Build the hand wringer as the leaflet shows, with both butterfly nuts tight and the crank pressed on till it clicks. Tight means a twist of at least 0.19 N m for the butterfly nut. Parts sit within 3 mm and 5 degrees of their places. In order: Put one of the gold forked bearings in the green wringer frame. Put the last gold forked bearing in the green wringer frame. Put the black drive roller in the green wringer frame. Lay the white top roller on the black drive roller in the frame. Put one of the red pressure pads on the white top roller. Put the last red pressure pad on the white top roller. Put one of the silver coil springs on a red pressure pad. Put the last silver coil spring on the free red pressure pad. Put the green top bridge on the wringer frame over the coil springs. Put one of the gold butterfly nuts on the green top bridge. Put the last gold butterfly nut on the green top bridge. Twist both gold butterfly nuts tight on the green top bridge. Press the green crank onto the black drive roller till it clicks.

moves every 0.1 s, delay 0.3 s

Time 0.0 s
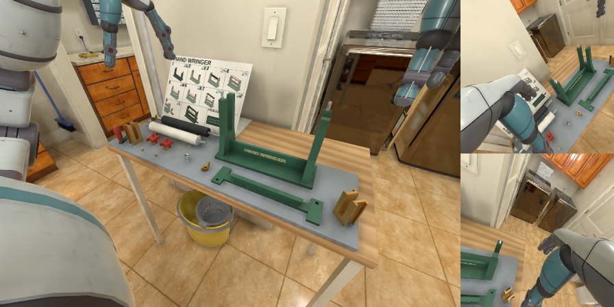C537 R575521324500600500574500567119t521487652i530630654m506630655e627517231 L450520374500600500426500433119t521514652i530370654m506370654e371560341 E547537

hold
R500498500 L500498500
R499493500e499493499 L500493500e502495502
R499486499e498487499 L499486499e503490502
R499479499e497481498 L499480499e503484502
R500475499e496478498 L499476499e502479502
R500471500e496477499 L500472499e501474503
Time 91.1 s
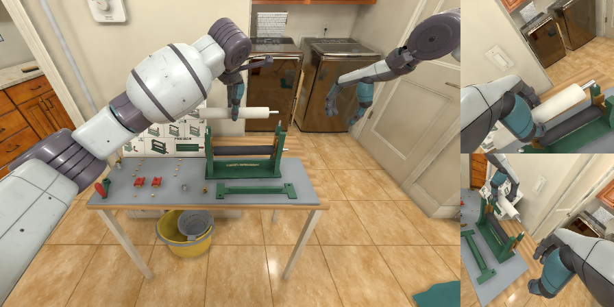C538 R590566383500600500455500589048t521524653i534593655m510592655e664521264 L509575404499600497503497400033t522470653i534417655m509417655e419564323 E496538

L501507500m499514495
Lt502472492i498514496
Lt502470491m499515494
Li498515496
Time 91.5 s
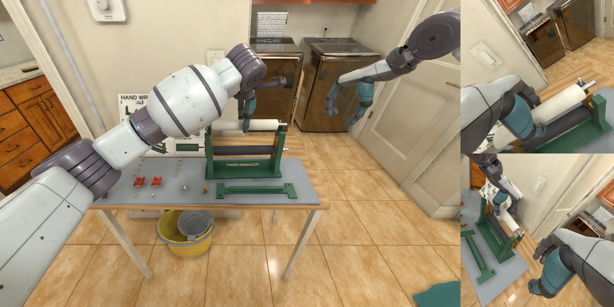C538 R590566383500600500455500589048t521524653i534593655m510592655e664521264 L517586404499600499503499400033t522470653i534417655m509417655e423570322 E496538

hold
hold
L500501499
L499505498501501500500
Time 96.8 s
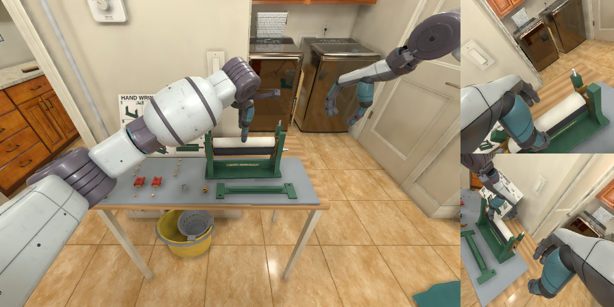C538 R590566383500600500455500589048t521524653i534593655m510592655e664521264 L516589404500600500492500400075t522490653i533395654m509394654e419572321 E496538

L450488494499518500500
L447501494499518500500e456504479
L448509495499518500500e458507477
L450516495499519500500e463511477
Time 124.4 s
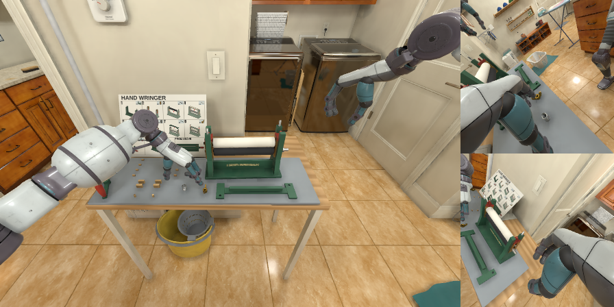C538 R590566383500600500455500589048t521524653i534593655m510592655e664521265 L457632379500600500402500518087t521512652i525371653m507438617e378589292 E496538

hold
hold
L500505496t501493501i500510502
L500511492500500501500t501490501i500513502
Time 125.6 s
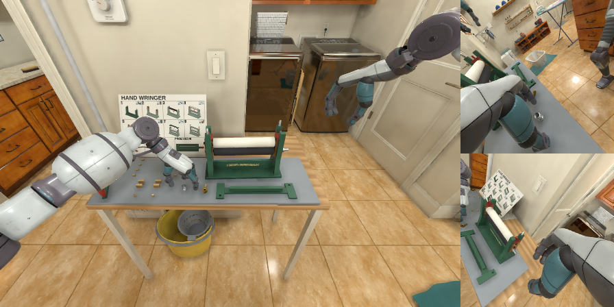C538 R590566383500600500455500589048t521524653i534593655m510592655e664521264 L457638376499600500402499518051t522492653i522396655m508446593e377592290 E496538

Lt500498500i500505500
Lt500498500i500505500
Lt500497500i500505500
hold
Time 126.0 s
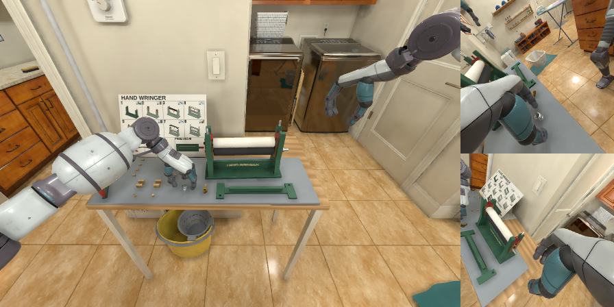C538 R590566383500600500455500589048t521524653i534593655m510592655e664521264 L457638376499600500402499518031t521479653i522409655m508446593e377592290 E496538

Lt500495500i501506500
Lt500495500i501506500
Lt500495500i501506500
Lt500495500i500505500
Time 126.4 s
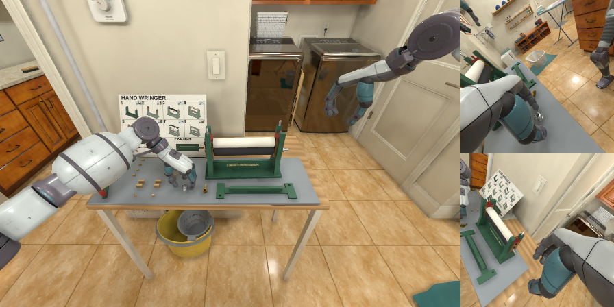C538 R590566383500600500455500589048t521524653i534593655m510592655e664521265 L457638376499600500402499518026t521477653i522414655m508446593e377592290 E496538

Lt500495500i500505500
Lt500495500i500505500
Lt500495500i501506500
Lt500495500i501506500
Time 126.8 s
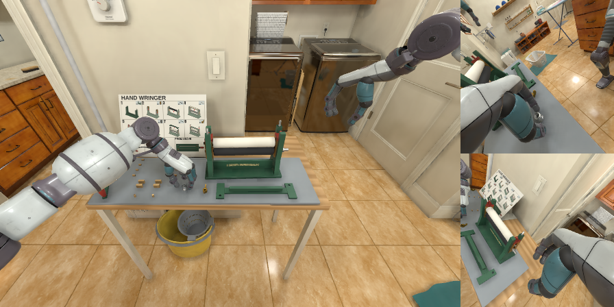C538 R590566383500600500455500589048t521524653i534593655m510592655e664521265 L457638376499600500402499518017t521471653i523420655m508446593e377592290 E496538

Lt500495500i501506500
Lt500495500i501506500
Lt500494500i500501500
Lt500496499i500505498m500500499
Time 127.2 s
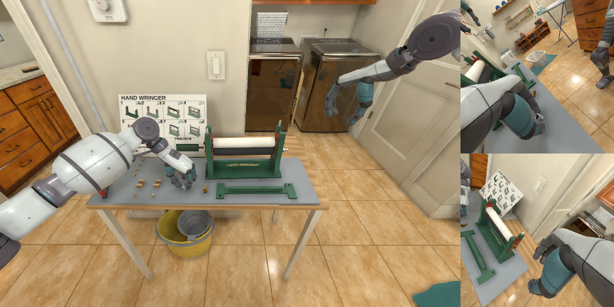C538 R590566383500600500455500589048t521524653i534593655m510592655e664521265 L457638376499600500402499518008t522465653i524427655m508446593e377592290 E496538

Lt500492497i501509496m500500497
Lt501490496i502514495m500501496
Lt501489497i502512496m500500496
Lm501500496
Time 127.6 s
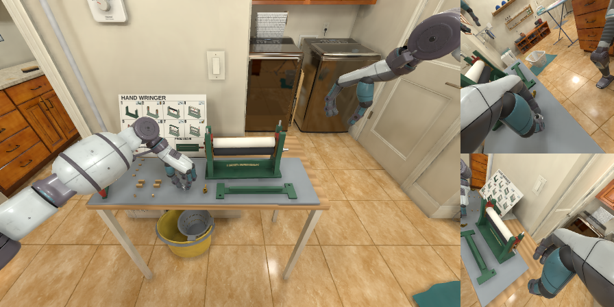C538 R590566383500600500455500589048t521524653i534593655m510592655e664521265 L457638376499600500402499518005t521462654i524428655m508446592e377592290 E496538

Lm501500496
Lm500500496
hold
L500494500t502489497m500500496
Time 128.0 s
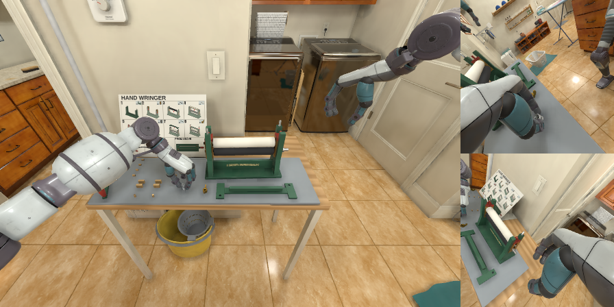C538 R590566383500600500455500589048t521524653i534593655m510592655e664521265 L457638376499600500402499518004t521462653i524430655m509446587e377592290 E496538

L500485500
L502472501m500500496e496487504
L506460502500499500500e497483507
L511452503500498500500m500499498e501482511
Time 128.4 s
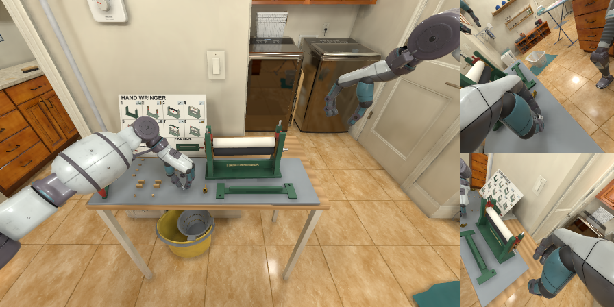C538 R590566383500600500455500589048t521524653i534593655m510592655e664521264 L457636376499600500402499518004t521462653i524430655m509446583e377592290 E496538

L518451505500497500500e506482514
L525453508500497499500m500498499e512482518
L530456510500498499500
L534462512500498500500
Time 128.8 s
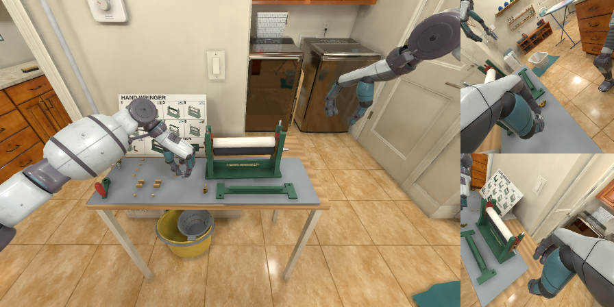C538 R590566383500600500455500589048t521524653i534593655m510592655e664521265 L460619377499600501401499516004t521462653i524430655m509445580e376585293 E496538

L539466513500497500500
L543470513501497499500
L545474513501498499500e529486523
L547479513501498500500e531485523
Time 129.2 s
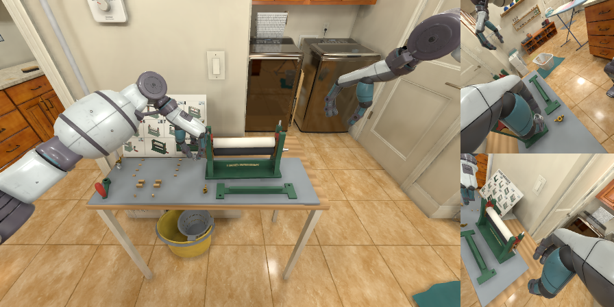C538 R590566383501600500455500589048t521524653i534593655m510592655e664521265 L473601382500600501401500512005t521462653i524430655m509444579e383578302 E496538

L548482514501497500500
L549484514501497499500
L550485514501498499500
L550486514501498499500
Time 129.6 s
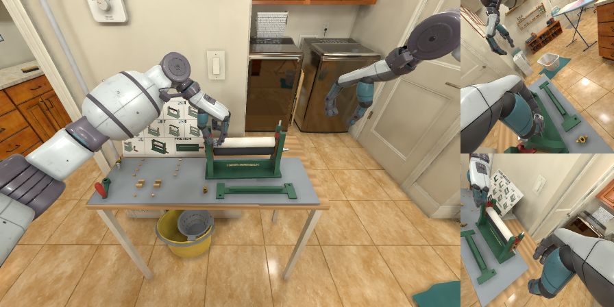C538 R590566383501600500455500589048t521524653i534593655m510592655e664521265 L493590387500600501400500509005t521462653i524430655m509444579e396572312 E496538

L550487514501497499500e539485516
L550489515501497500500e540484514
L551489515501497500500e543485513
L552493514501497499500e545488512
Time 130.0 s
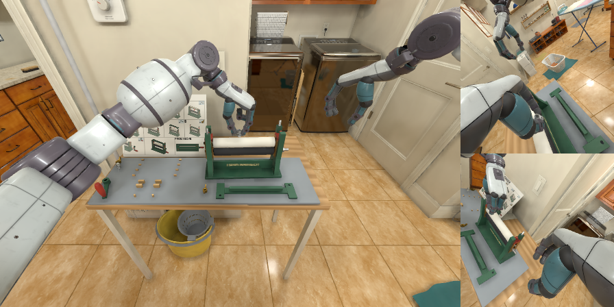C538 R590566383501600500455500589048t521524653i534593655m510592655e664521265 L514584393501600501400501505004t521462653i524430655m509444579e413567321 E496538

L553495515e547487509
L549500515502498500500
L542506513502498500500
L530511510502498499500
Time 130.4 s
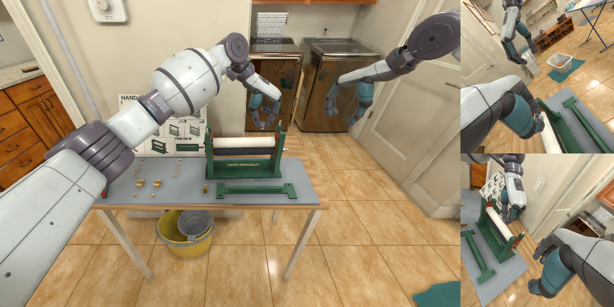C538 R590566383501600500455500589048t521524653i534593655m510592655e664521265 L536580399501600501400501501004t521462653i524430655m509444579e432560326 E496538

L517512507
L506510504501499499500
L501506502
L499502501
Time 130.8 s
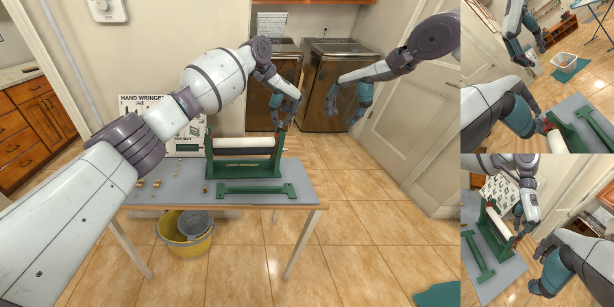C538 R590566383500600500455500589048t521524653i534593655m510592655e664521265 L552583404501600502400501499004t521462653i524430655m509444579e449557328 E496538

hold
hold
hold
hold
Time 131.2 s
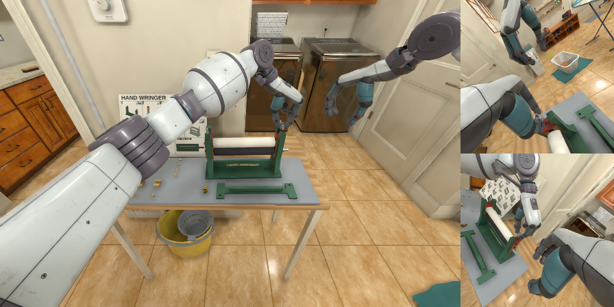C538 R590566383500600500455500589048t521524653i534593655m510592655e664521265 L553585405502600503400502498004t521462653i524430655m509444579e452558328 E496538

hold
L500502500499500501500
L500503500498499501500
L501503500
L501504500500500500500
L500505500
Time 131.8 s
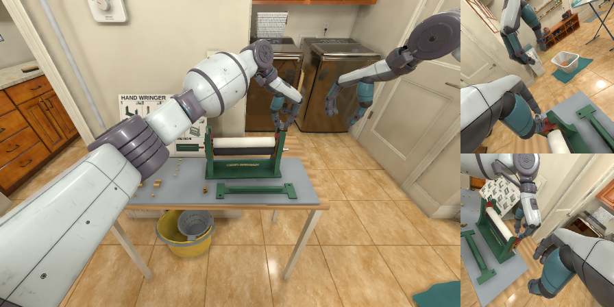C538 R590566383500600500455500589048t521524653i534593655m510592655e664521264 L553585405501600502400501498004t521462653i524430655m509444579e452558328 E496538

L500505500
L500505500
L500506499
L500507500
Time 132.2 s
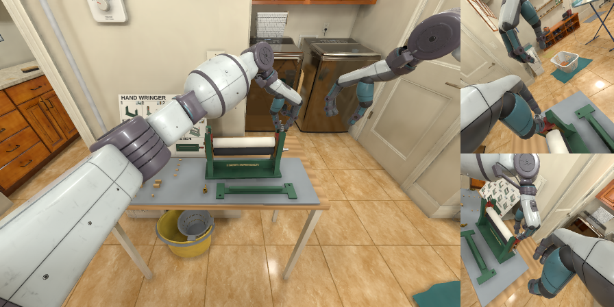C538 R590566383500600500455500589048t521524653i534593655m510592655e664521264 L553587405501600501400501498004t521462653i524430655m509444579e452559328 E496538

L500506500
L500506500
L500506500
hold
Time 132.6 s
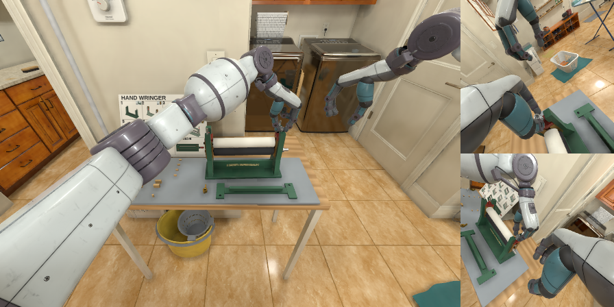C538 R590566383500600500455500589048t521524653i534593655m510592655e664521265 L553589405501600501400501498004t521461653i524430655m509444579e452561328 E496538

hold
hold
Lt502493498i501508497
Lt500498499i500502499
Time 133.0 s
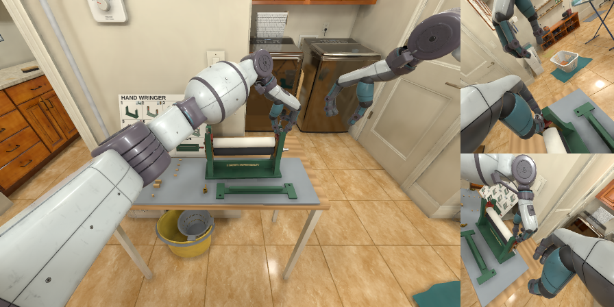C538 R590566383500600500455500589048t521524653i534593655m510592655e664521264 L553592405501600501400501498004t521461653i524430655m509444579e452562328 E496538

Lt500501500i500499500
hold
Li500499500
Lt500501500i500499500
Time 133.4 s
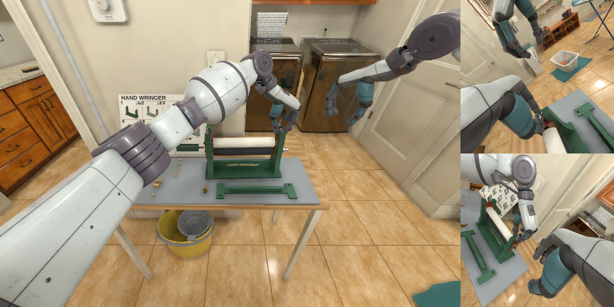C538 R590566383500600500455500589048t521524653i534593655m510592655e664521264 L553592405501600501400501498005t522462653i524429655m509444579e452562328 E496538

Lt500503500i499497500
Lt500508500i499490500m500500502
Lt500510500i498486500m500502508
Lm500501505
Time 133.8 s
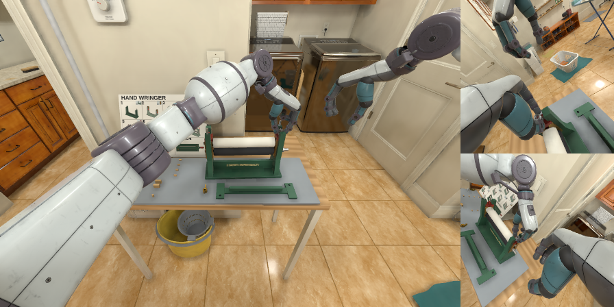C538 R590566383500600500455500589048t521524653i534593655m510592655e664521265 L553592405501600501400501498007t521463653i524427655m509444579e452562328 E496538

Li499493500m500501508
Lt500500501m500499505
L500499500
Lt500498500m500500503
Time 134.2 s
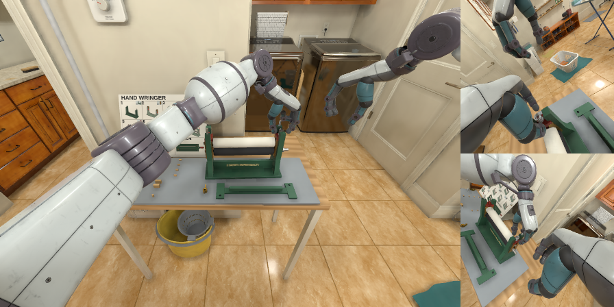C538 R590566383500600500455500589048t521524653i534593655m510592655e664521264 L553591405501600501400501498022t521473653i523415655m509445585e452562328 E496538

L501499500m500500502
L501499500m500500502
L500496500m500500502
L499488500e499490502
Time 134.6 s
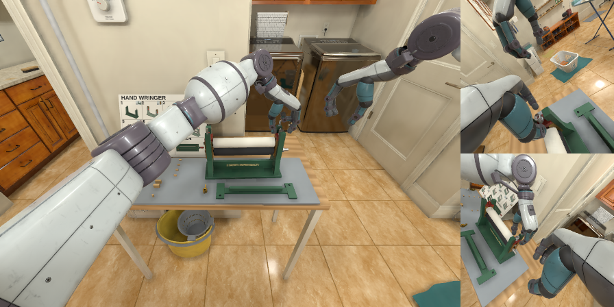C538 R590566383500600500455500589048t521524653i534593655m510592655e664521264 L553591405501600501400501498024t521473654i522412655m509445590e452562328 E496538

L494479501
L478474503500498500500
L461478504500496500500
L449485505500496500500
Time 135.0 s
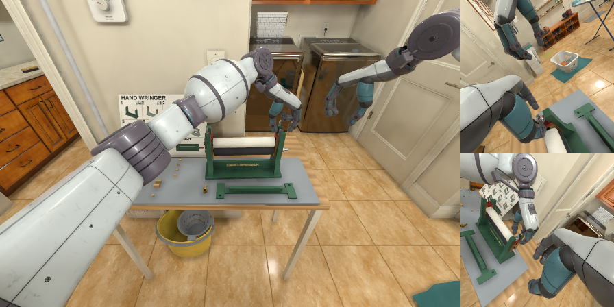C538 R590566383500600500455500589048t521524653i534593655m510592655e664521264 L553589404501600501400501498023t521472653i522412655m509445592e452560328 E496538

L445493506499496500500e458501496
L444498506499496500500e458502494
L445499505499496500500e459503492
L445501504499497500500e461505491
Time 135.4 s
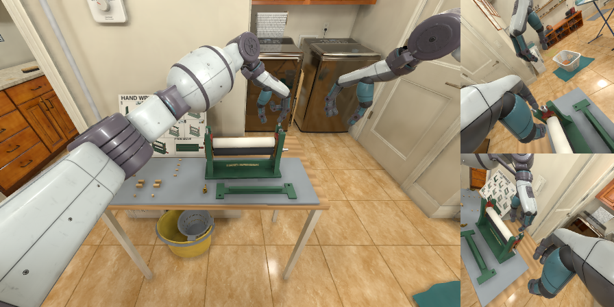C538 R590566383500600500455500589048t521524653i534593655m510592655e664522265 L539580406501600502400501494023t521472653i522412655m509445592e440558328 E496538

L444505504499496501500e462506490
L443505505499496501500e464505489
L445503506500496500500e467503489
L445504506500496500500e469503488
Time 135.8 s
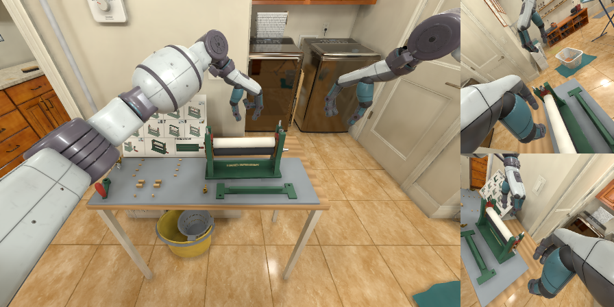C538 R590566383500600500455500589048t521524653i534593655m510592655e664522265 L515580408501600502401501488023t521472653i522412655m509445592e423559325 E496538

L445506506500496500500e470503488
L445507506499496500500
L445508506499496501500
L444506506500497501500
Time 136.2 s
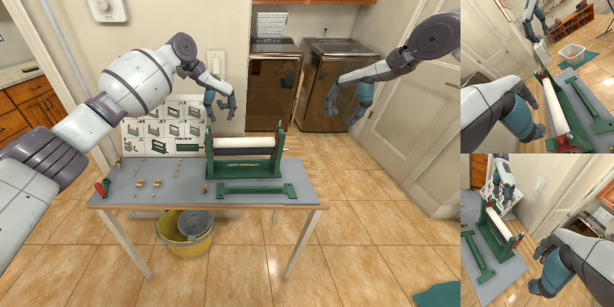C538 R590566383500600500455500589048t521524653i534593655m510592655e664522264 L492581411501600502402501482023t521472653i522412655m509445592e408561320 E496538

L443507505500496501500
L444508504500496500500e475499487
L445508505500496500500
L445509505500496500500
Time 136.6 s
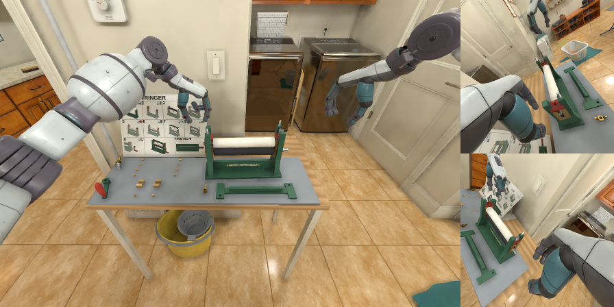C538 R590566383500600500455500589048t521524653i534593655m510592655e664522264 L468584413500600501403501477023t521472653i522412655m509445592e396563314 E496538

L446512504499496501500
L446511504500496501500
L446510505500496501500e485496490
L445512505500496501500e487495492
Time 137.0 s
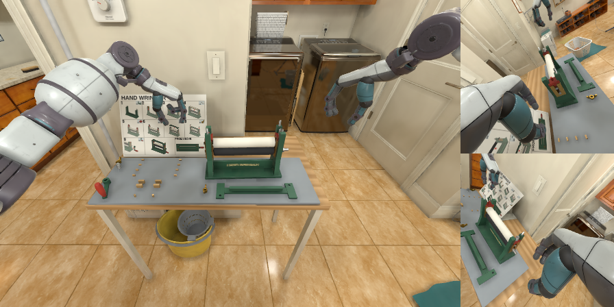C538 R590566383500600500455500589048t521524653i534593655m510592655e664522265 L444588416501600501404501471023t521472653i522412655m509445592e387563309 E496538

L446514504500496500500e490498493
L447518502500496500500e491501493
L448520502500496501500e492500494
L448521501500496501500
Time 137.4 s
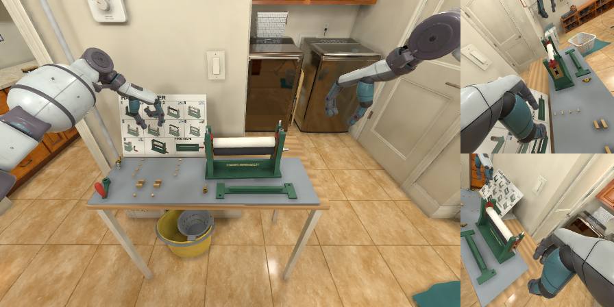C538 R590566383500600500455500589048t521524653i534593655m510592655e664522264 L421593418500600501406500465023t521472653i522412655m509445592e381563305 E496538

L449522499500496501500
L452526497500496501500
L456532494500496501500
L463539492500496501500
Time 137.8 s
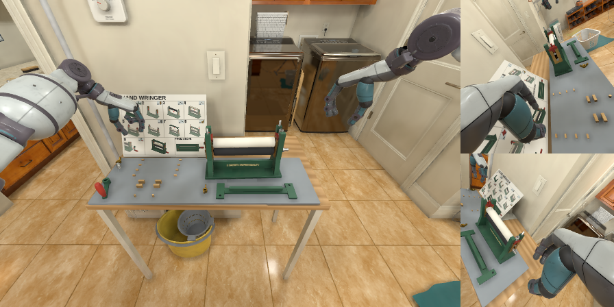C538 R590566383500600500455500589048t521524653i534593655m510592655e664522264 L399601418500600501408501460023t521472653i522412655m509445592e377563302 E496538

L470542490500496501500
L482542489500497501500e490518484
L491537489500497501500e488517483
L497527491
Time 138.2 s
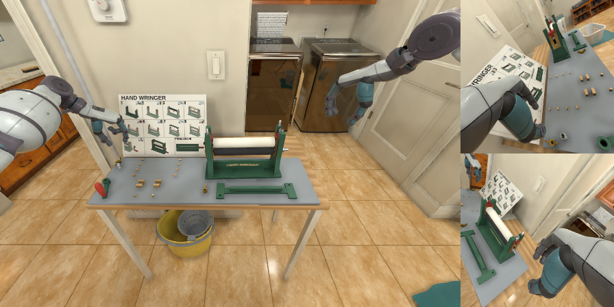C538 R590566383500600500455500589048t521524653i534593655m510592655e664522264 L380614416500600500411500455023t521472653i522412655m509445592e375566300 E496538

L500518493500498500500
L500508497
hold
hold
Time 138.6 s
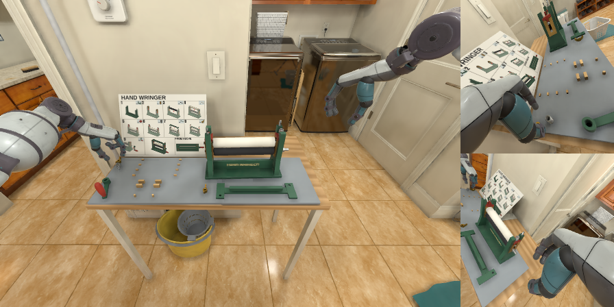C538 R590566383500600500455500589048t521524653i534593655m510592655e664521264 L374629412499600500413499451023t521472653i522412655m509445592e372573294 E496538

hold
L503506498501501500500t500499500i500503500
L505512495t500496500i501506500
L504515495
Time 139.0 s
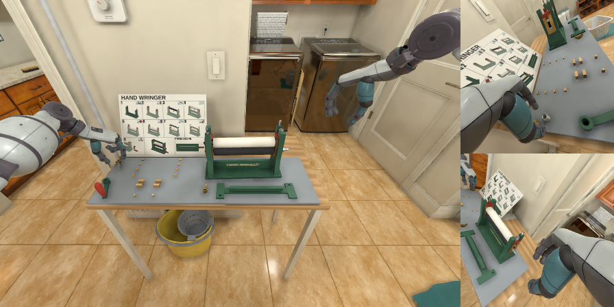C538 R590566383500600500455500589048t521524653i534593655m510592655e664521264 L374632411499600500413500450023t521472653i522412655m509445592e371575293 E496538

L502513498t500496500i501506500
L501508500t500497500i500505500
Lt500497500i500505500
Lt500497500i501506500
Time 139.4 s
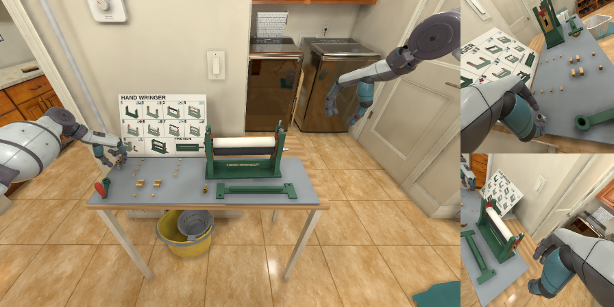C538 R590566383500600500455500589048t521524653i534593655m510592655e664521265 L376636409499600501413500451017t521468653i523417655m509445592e370578291 E496538

Lt500496500i501506500
Lt500496500i501506500
Lt500496500i501506500
Lt500496500i501506500
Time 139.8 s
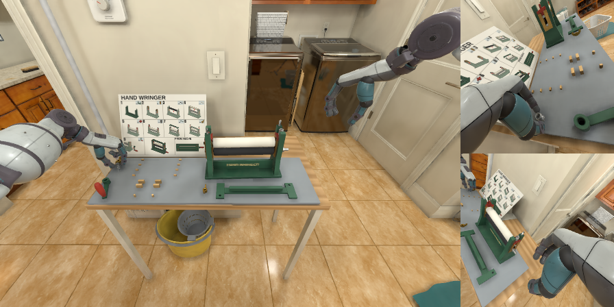C538 R590566383500600500455500589048t521524653i534593655m510592655e664521264 L376638410499600501413500451010t522465653i524424655m509445593e370578291 E496538

Lt500498500i500503499
Lt501494498i501507497m500500498
Lt501489497i502511496m500501496
Li502511496
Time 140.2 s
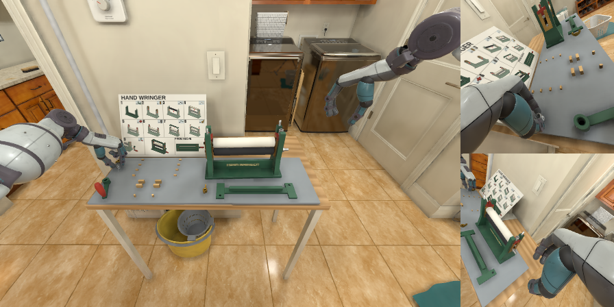C538 R590566383500600500455500589048t521524653i534593655m510592655e664521264 L376637410499600501413500451005t522462653i525428656m509445593e370578291 E496538

Lt501488497i502512496m500500496
Lm500500496
Lm500500496
Lm500500496
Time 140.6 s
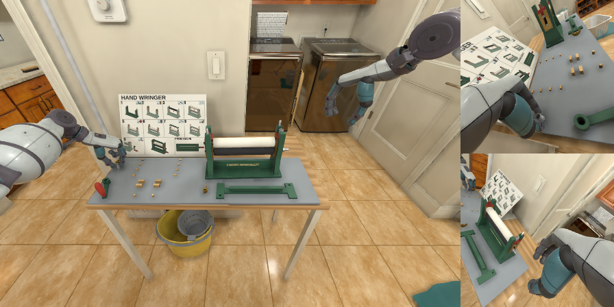C538 R590566383500600500455500589048t521524653i534593655m510592655e664521264 L376638409499600501413500451003t522462653i525429655m509446589e370578291 E496538

hold
Lm500500496
L500498500
L501489500m500500497
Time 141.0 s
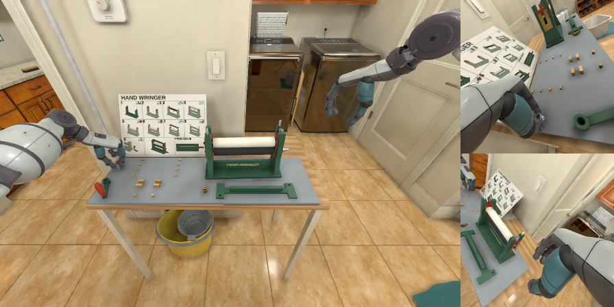C538 R590566383500600500455500589048t521524653i534593655m510592655e664521264 L376638410499600501413500451004t522462653i525430655m509446584e370578291 E496538

L504478500500501500500m500499498
L515467500500503500500
L526461500500505499500
L537461499499507500500e499487503
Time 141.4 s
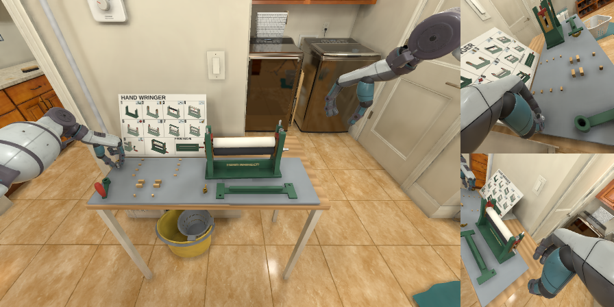C538 R590566383500600500455500589048t521524653i534593655m510592655e664521264 L376635409499600501413500451004t522462653i525430655m509446580e370578290 E496538

L543465498499507500500e500488505
L547468498499507500500
L549472497499506499500
L551473498499506499500
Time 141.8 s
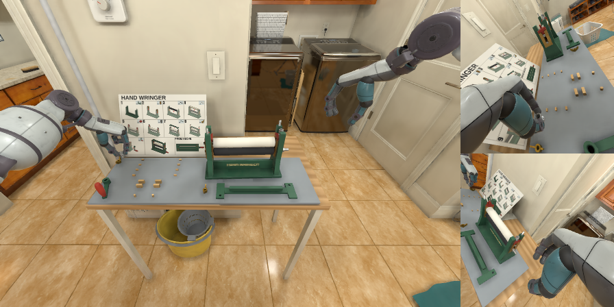C538 R590566383500600500455500589048t521524653i534593655m510592655e664521265 L388619409499600501409500458004t522462653i525430655m509445579e368574291 E496538

L551474498499507499500
L552475498499507499500e512492513
L552477496499507500500
L552476496500507500500
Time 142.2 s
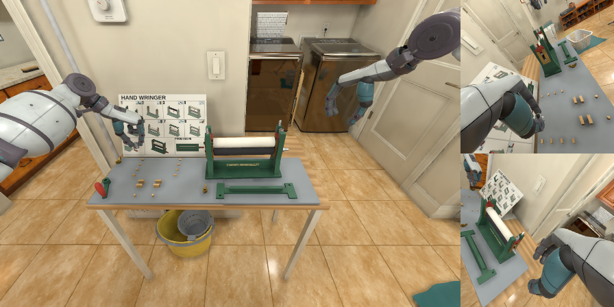C538 R590566383500600500455500589048t521524653i534593655m510592655e664521265 L409607408499600500406499466004t522461653i525430655m509445579e370571294 E496538

L552477496500507499500
L552478497499506499500
L553478498499506500500e522491518
L553478498499507500500e523489518
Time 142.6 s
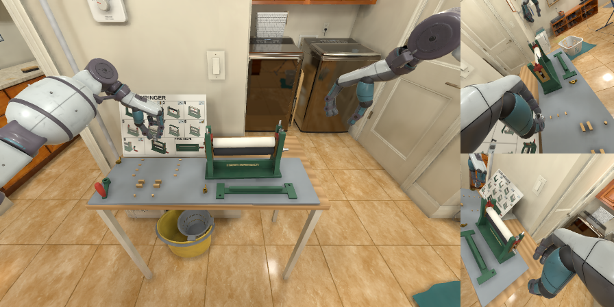C538 R590566383500600500455500589048t521524653i534593655m510592655e664521265 L431597406499600500403499476004t522461653i525430655m509445579e376569300 E496538

L552478498499507500500e525489519
L553482497500506499500e526493519
L553485497500506499500e528494518
L550492498500506500500e528496516
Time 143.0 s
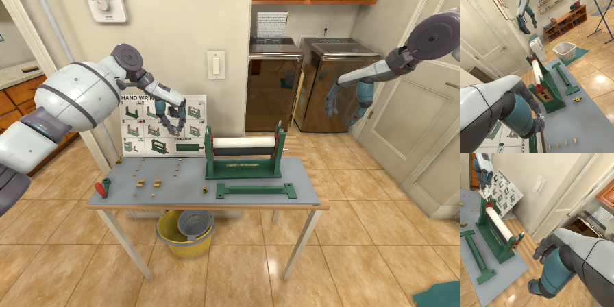C538 R590566383501600500455500589048t521524653i534593655m510592655e664521265 L454587405499600499401499486004t522461653i525430655m509445579e385565307 E496538

L544499499500505500500e526498514
L531506499499504499500
L517508499500503499500
L506507499
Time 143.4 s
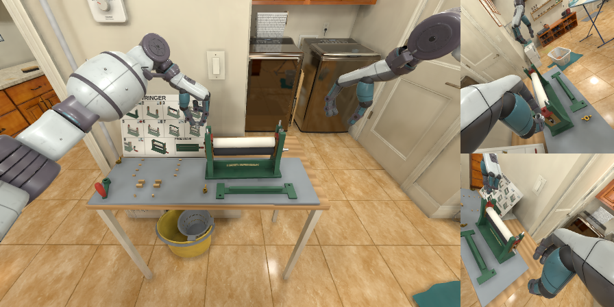C538 R590566383501600500455500589048t521524653i534593655m510592655e664521265 L475583404499600499400499495004t522461653i525430655m509445579e397562315 E496538

L501502500
Lt502488497i501511497m500499499
hold
hold
